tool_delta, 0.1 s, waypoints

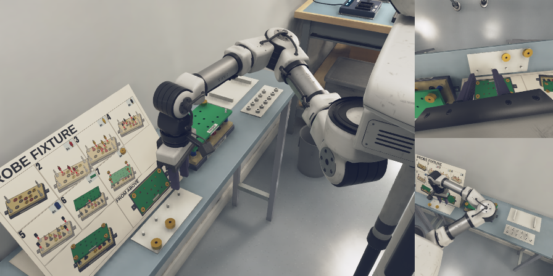R -74 610 626, 0 100 0, -40 0 -92, 38. Base. Camera 710, -1 61 79, 100 1 0

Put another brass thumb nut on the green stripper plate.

R498545520500500464500 B500500500
